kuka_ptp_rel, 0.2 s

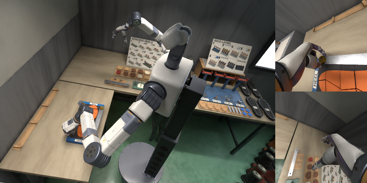R joints 72 62 -43 112 -112 94 -141, 538 -317 432, 0 0 -100, 100 0 0, 96, tips 15 -12 123, 21 106 124, 4 106 125, -13 107 122, -28 104 102. L joints 25 54 -53 108 14 -84 97, 488 347 52, 0 0 -100, -68 -73 0, 5, tips -2 -32 124, 31 -61 125, 6 -44 69, -10 -41 62, -21 -40 56. Torso joints 817. Camera -39 786 1066, 22 -70 -68, -89 -43 16

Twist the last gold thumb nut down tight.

R: PTP_REL {A1 -0.04, A2 0.08, A3 0.03, A4 0.01, A5 0.04, A6 -0.05, A7 -0.03}
L: PTP_REL {A1 0.00, A2 -0.01, A3 -0.01, A4 0.05, A5 -0.03, A6 -0.07, A7 0.01}
L: GRIP(12.3)
L: SET_thumb({thumb_x 4.5, thumb_y 4.9, thumb_z 0.1})
L: SET_index({index_x -4.7, index_y -4.7, index_z 0.1})
